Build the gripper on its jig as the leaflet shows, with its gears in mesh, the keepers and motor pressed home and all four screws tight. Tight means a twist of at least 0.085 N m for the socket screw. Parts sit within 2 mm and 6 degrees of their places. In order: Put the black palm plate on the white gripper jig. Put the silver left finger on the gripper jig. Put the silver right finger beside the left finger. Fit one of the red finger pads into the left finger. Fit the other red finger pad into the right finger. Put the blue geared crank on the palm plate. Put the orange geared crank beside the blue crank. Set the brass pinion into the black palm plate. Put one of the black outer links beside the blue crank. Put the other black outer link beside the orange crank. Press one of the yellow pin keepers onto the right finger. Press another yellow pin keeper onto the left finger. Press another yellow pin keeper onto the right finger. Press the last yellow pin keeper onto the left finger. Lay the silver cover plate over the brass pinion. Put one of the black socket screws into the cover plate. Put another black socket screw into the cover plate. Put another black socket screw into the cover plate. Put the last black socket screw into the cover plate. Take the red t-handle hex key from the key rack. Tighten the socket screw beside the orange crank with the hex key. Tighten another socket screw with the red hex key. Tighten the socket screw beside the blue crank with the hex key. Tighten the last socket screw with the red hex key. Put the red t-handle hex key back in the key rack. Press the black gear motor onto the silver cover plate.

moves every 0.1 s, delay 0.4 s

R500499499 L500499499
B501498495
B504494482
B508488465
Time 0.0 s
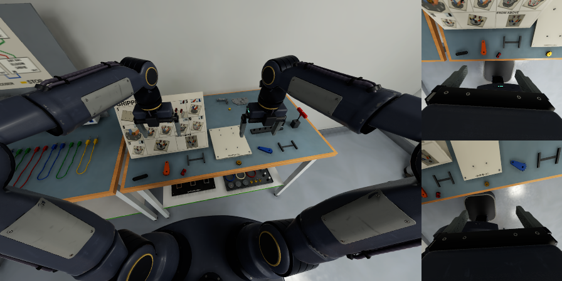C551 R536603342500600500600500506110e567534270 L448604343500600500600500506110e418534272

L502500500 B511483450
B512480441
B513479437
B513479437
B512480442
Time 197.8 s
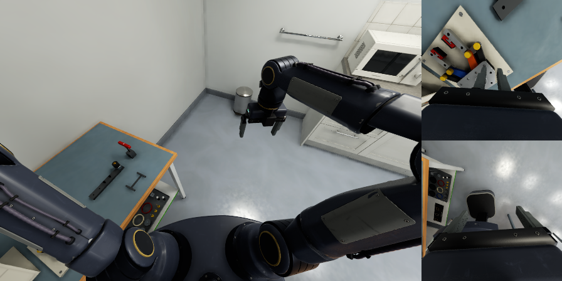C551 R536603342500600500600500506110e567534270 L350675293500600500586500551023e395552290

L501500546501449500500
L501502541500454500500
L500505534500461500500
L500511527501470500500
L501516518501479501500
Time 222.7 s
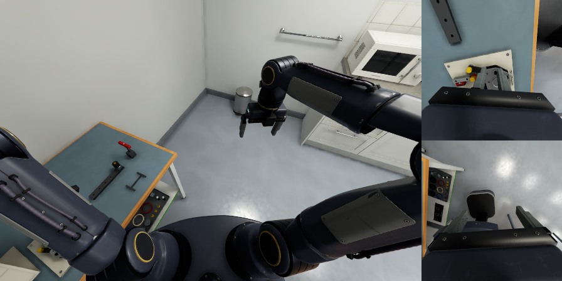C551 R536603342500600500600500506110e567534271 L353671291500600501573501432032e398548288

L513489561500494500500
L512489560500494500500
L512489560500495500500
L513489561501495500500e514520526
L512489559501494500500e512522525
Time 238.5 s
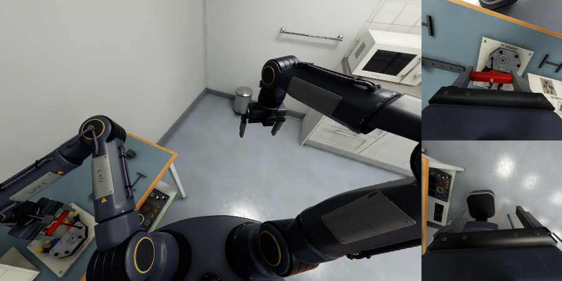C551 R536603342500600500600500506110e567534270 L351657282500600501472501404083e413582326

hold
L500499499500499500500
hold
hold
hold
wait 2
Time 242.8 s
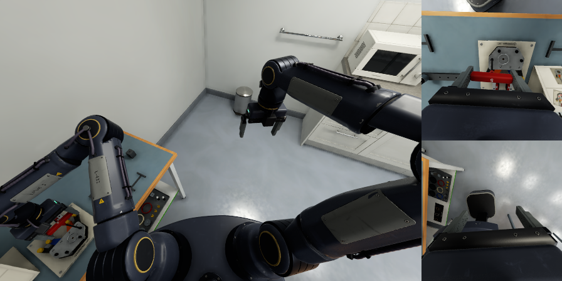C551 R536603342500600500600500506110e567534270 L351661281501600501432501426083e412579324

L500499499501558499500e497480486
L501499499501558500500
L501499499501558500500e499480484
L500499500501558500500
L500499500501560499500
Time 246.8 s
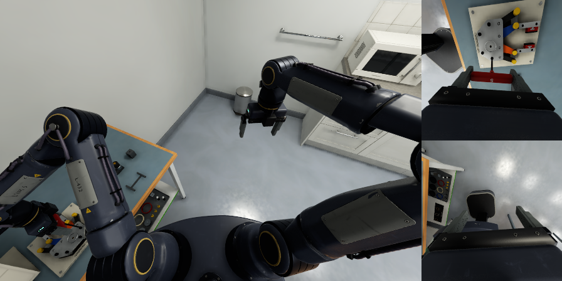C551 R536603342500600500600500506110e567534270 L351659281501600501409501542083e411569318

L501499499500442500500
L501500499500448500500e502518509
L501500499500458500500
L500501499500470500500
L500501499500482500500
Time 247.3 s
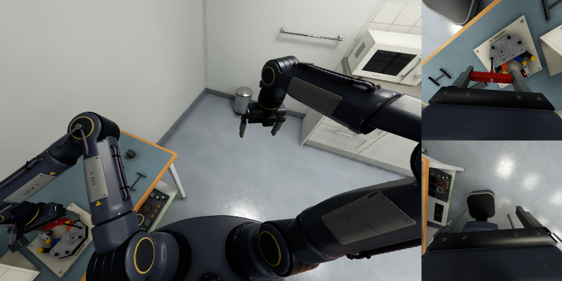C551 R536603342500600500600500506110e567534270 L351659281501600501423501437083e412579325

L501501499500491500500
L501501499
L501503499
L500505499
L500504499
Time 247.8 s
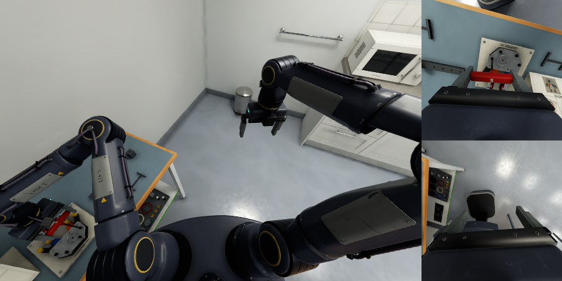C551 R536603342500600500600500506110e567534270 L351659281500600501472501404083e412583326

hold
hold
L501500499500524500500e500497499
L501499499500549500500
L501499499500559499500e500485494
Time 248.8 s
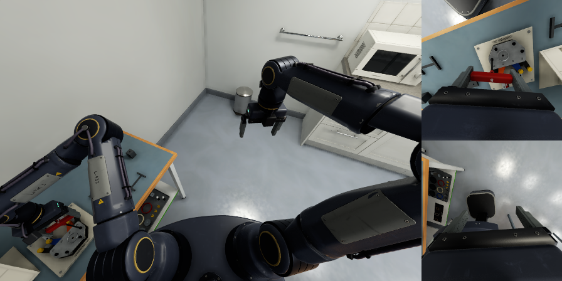C551 R536603342500600500600500506110e567534270 L351661281501600500412501452083e412578324

L501499499501558500500e499481487
L501499499501559500500
L500499500501560500500
L500499500501559499500e497479482
L501499500501558499500
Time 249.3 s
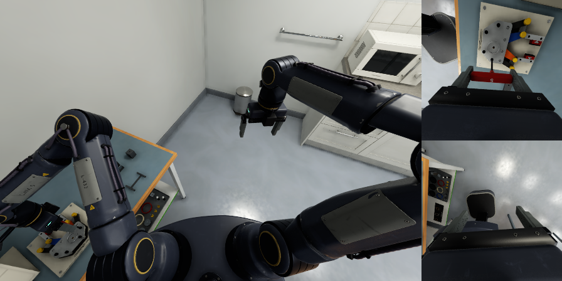C551 R536603342500600500600500506110e567534270 L351661281501600500418501557083e411568318

L501499500501559500500
L501499500501558500500e496480476
L501499500501558500500
L501499500501558499500e494482474
L501499499501560499500
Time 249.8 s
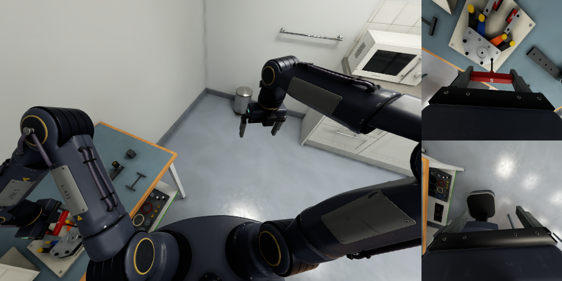C551 R536603342500600500600500506110e567534270 L351661281500600499515501599083e409556307

L502499499502559499500e493485472
L502499499502558500500
L502499500501559500500
L502499500501559499500
L502499499501559499500e493494477
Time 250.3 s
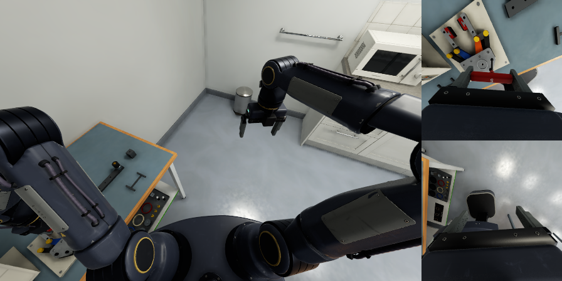C551 R536603342500600500600500506110e567534270 L351661282500600499591500541083e406549296

L502498499501555499500
L502496499500534500500
L501494499500508500500
L501494499500477500500
L500495499500453500500e507503517
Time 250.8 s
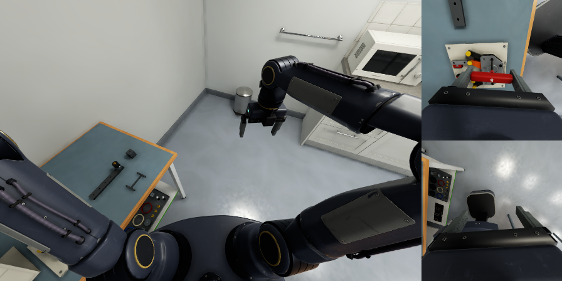C551 R536603342500600500600500506110e567534271 L351661282500600500572500430083e402542280

L500497499500442500500e507506525
L500499499499441500500
L500499499499440500500
L501499499500442500500e507513528
L501499499500442500500
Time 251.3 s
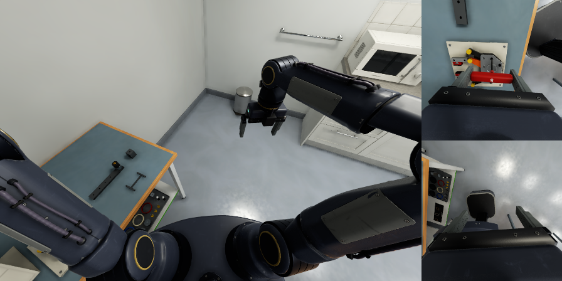C551 R536603342500600500600500506110e567534271 L351659282500600500595500470083e405543284

L500500499500440500500
L500500499500441500500e504519528
L500499499500441500500
L501499499500440500500e504521527
L501499499500440500500
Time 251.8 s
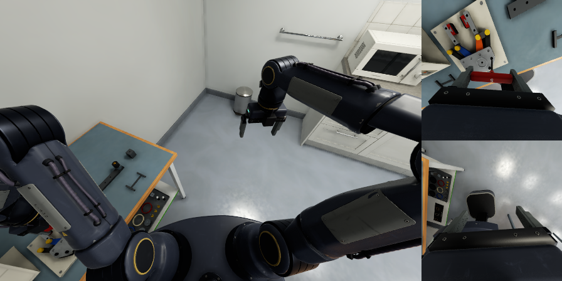C551 R536603342500600500600500506110e567534270 L351659282501600499568500573083e408550299

L501500498500440500500
L500500498500442500500e502523520
L500499498500440500500
L501499499500441500500
L501499499500440500500e502522516
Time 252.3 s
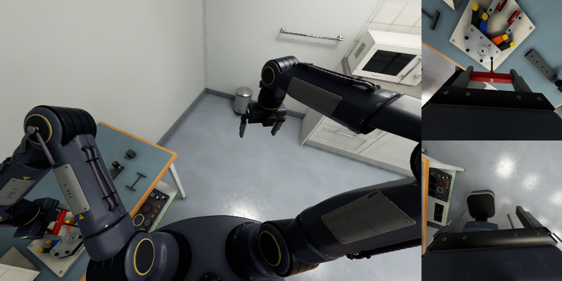C551 R536603342500600500600500506110e567534270 L351659282501600500465501594083e410561312

L501499499500441500500
L501500499500442500500e501520513
L501500499500441500500
L501499499500441500500e501520510
L501499499500442500500
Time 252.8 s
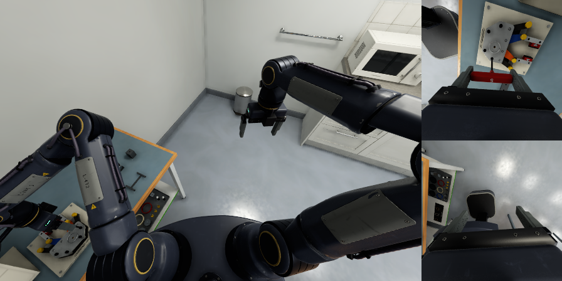C551 R536603342500600500600500506110e567534270 L351659281501600501400501509083e412572321

L501500499500448500500
L501500499500456500500e501514506
L500500499500470500500
L500501500500482500500
L500501499500492500500
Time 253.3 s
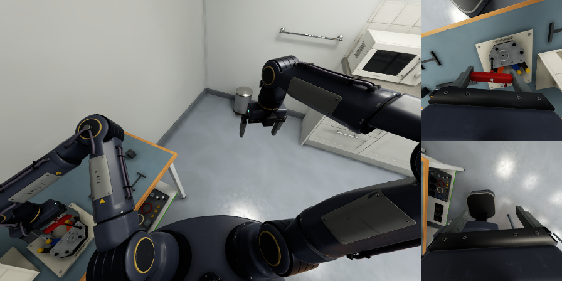C551 R536603342500600500600500506110e567534270 L352659281500600501437501422083e412581325

L501502499
L501503499
L501505499500500500500
hold
L500501499
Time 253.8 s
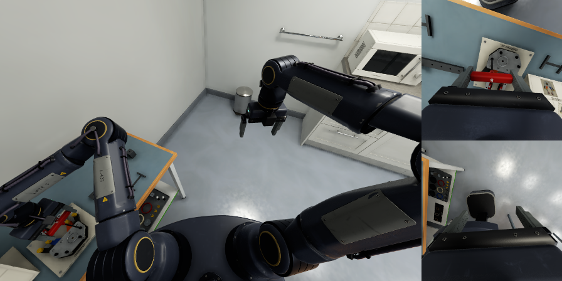C551 R536603342500600500600500506110e567534270 L351660281500600501473501404083e412585327

hold
hold
L501500499500524500500e500496499
L501499499500549499500
L501499499500559499500e499485493
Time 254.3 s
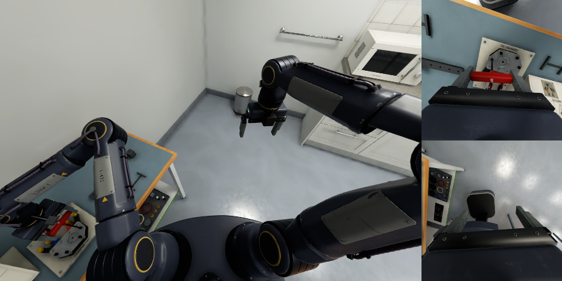C551 R536603342500600500600500506110e567534270 L351661281500600501473501404083e412586327

L501499499500559499500
L501499499500560500500e500483492
L501499499501558500500
L500499499501559499500e498482490
L500499499500558499500
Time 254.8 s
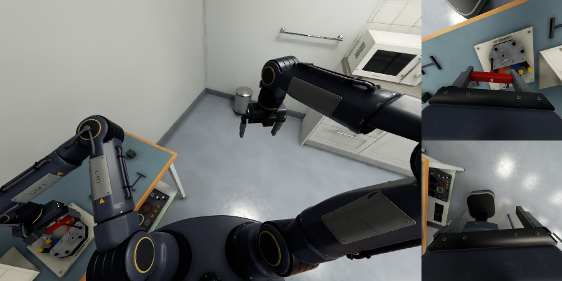C551 R536603342500600500600500506110e567534270 L351661281501600500412501453083e412579325

L500499499501559500500e498481487
L501499499501560500500
L500499499501559500500
L500499500500559500500e498479483
L501499500500559500500
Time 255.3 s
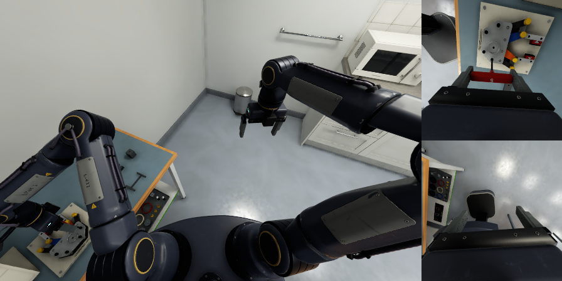C551 R536603342500600500600500506110e567534270 L351661281501600500418501557083e411570319

L501499500501558500500e497480480
L501499499501559499500
L501499500501558499500
L501499500501558499500e494481474
L501499500501558499500
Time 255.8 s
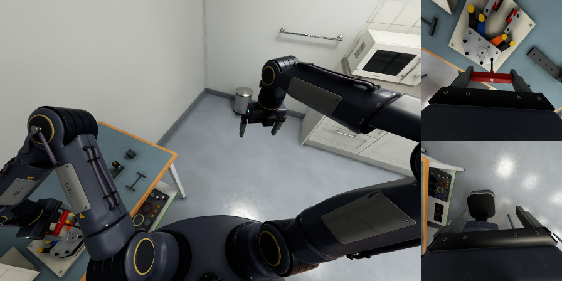C551 R536603342500600500600500506110e567534270 L351661281500600499516501599083e410558309

L502499499501559499500e493484473
L502499499501559500500
L502499499501557499500
L502499499501559499500e493491474
L502499499501559499500
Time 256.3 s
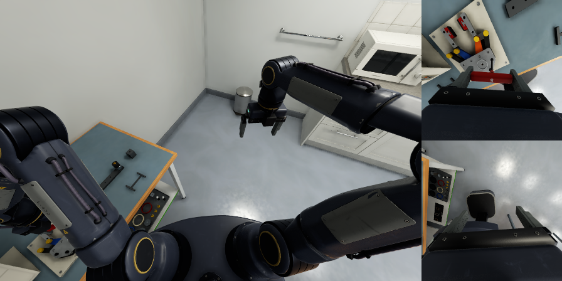C551 R536603342500600500600500506110e567534270 L351661282500600499596501529083e406548295

L502498499501554499500
L501496499500535499500
L501494499500509500500
L502494499500477500500e507500509
L501495499499452500500e508504521
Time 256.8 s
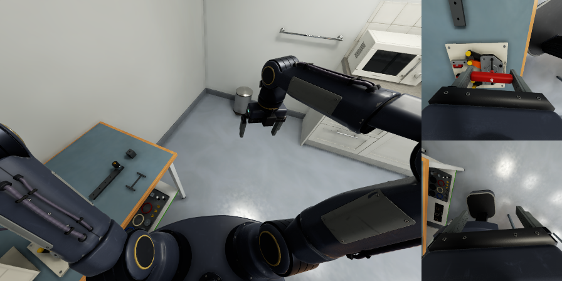C551 R536603342500600500600500506110e567534271 L351661282499600500572500430083e402543281

L500497500499442500500e508508527
L500499499500441500500
L500500499500441500500e506512528
L500499499500441500500
L500499499499442500500e506516529
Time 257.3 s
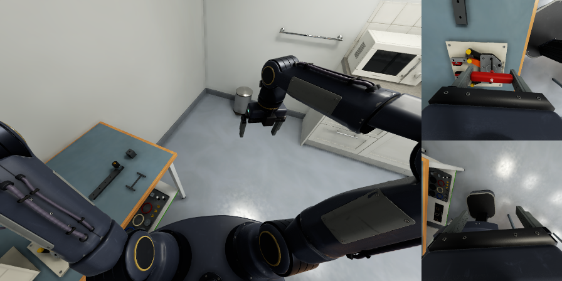C551 R536603342500600500600500506110e567534271 L351659282500600499596500471083e405544287

L500499499499440500500
L500499499500441500500e505521529
L500499498500441500500
L501500499500441500500
L501500499500440500500e503522523
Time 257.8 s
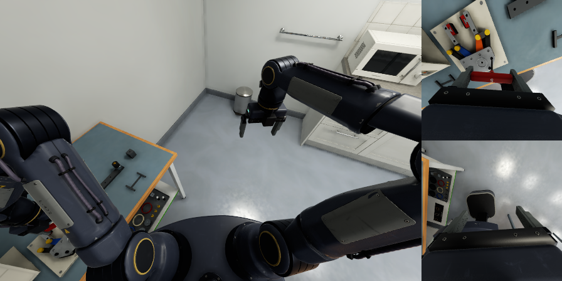C551 R536603342500600500600500506110e567534270 L351659282501600498569500573083e409552301

L501499498500442500500
L500499498500441500500
L500499499500441500500e501522517
L501500499499441500500
L501500499499441500500e502521515
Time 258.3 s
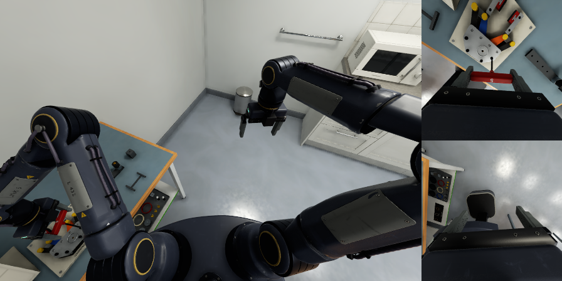C551 R536603342500600500600500506110e567534270 L351659281502600500464501593083e411563314

L501499499500441500500
L501499499500440500500e501520511
L501499499500440500500
L501499499500440501500e502520510
L501499499500441501500
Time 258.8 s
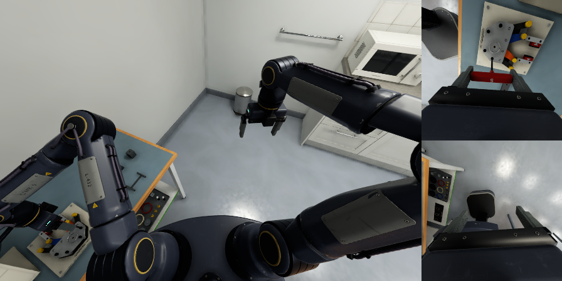C551 R536603342500600500600500506110e567534270 L351659281501600501400501510083e411574322

L501500499500448500500e501516507
L500500499500457500500
L500501499500469500500
L501501499500482500500
L501501499500492500500
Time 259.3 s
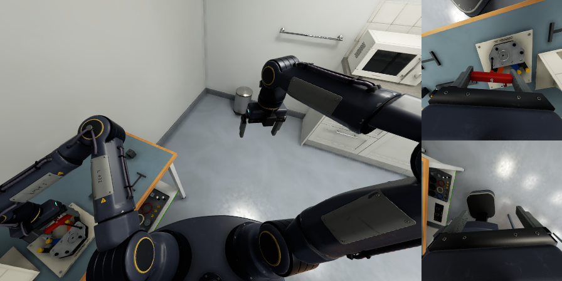C551 R536603342500600500600500506110e567534270 L352659281500600501443501417083e412584327

L501501499
L500503499
L500505499500500500500
L500504499e499506502
L501501499
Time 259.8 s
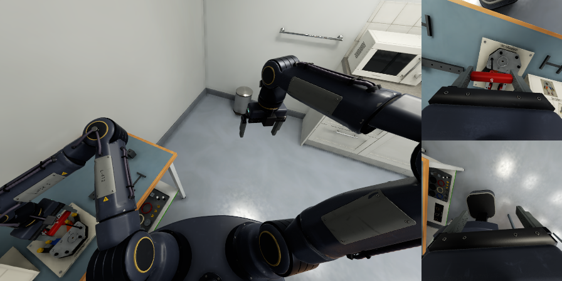C551 R536603342500600500600500506110e567534270 L352660281499600501473501404083e412586328

hold
hold
L501500499500523499500
L501500499500545499500e499490496
L501500499500553499500
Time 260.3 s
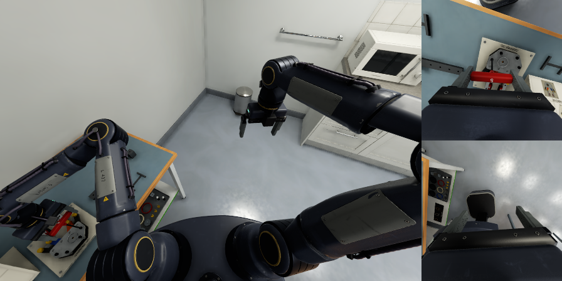C551 R536603342500600500600500506110e567534270 L351661281499600501473501404083e412588328

L501500499500556499500e499487494
L501500499500555500500
L501500499500553500500e499485493
L500500499500554499500
L500500499500555499500e498485491
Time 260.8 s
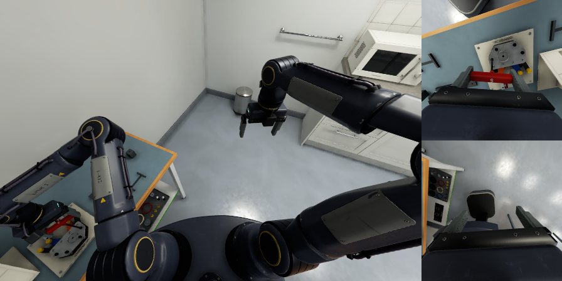C551 R536603342500600500600500506110e567534270 L351661281501600500415501448083e411582326

L500500499501556500500
L501500499501554500500e499484490
L500500499500553500500
L500500499500555500500
L500500499501555500500e497482485
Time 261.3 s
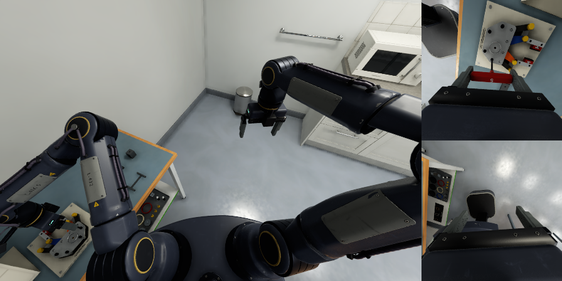C551 R536603342500600500600500506110e567534270 L351661281501600500411501546083e411573321

L500500499501555500500
L501500500500555500500
L501500500500554500500e498481482
L501500500500555499500
L501500500501555499500e494482477
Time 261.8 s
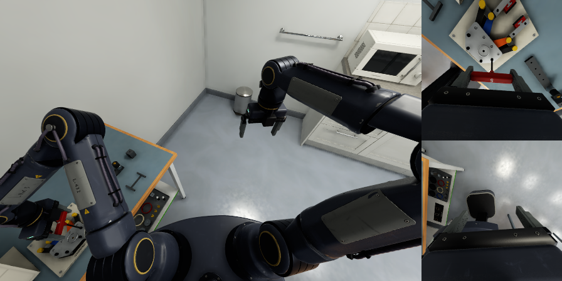C551 R536603342500600500600500506110e567534270 L351661281500600500493500600083e410563313

L501500499501555499500
L501500499501554499500e494484475
L501500499501554499500
L502500499501553500500e493486475
L502500499501553500500
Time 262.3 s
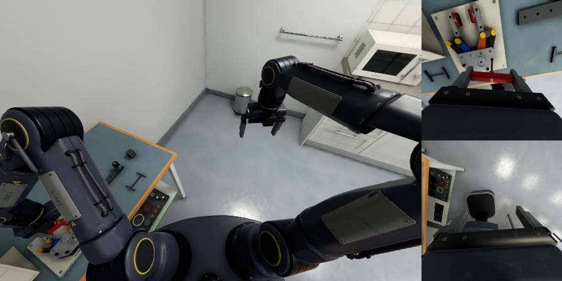C551 R536603342500600500600500506110e567534270 L351661282500600499582501557083e408552302

L501500500501552499500
L501500499500546499500e494494480
L502500499501538499500
L502500499501529499500
L502500499500521499500
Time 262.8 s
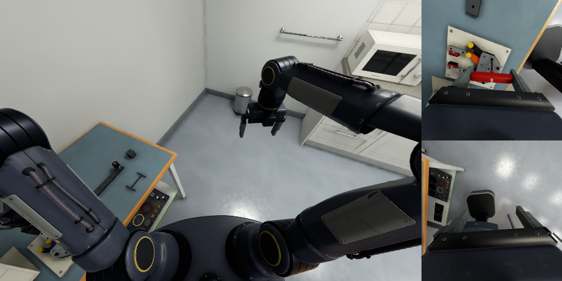C551 R536603342500600500600500506110e567534271 L351662282499600500592501460083e404545288

L501500499500511499500
hold
hold
L502500499500508500500
L501500499500515500500
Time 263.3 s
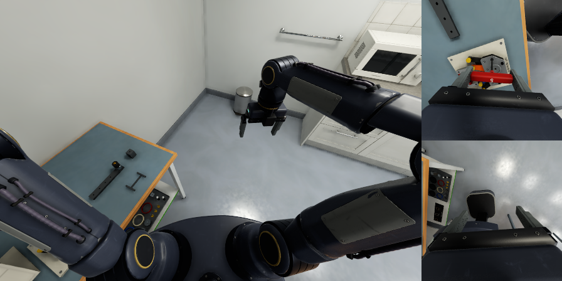C551 R536603342500600500600500506110e567534271 L351661282499600500563501423083e402543282

L501500499500511500500e499500501
hold
hold
hold
L501500499500496500500
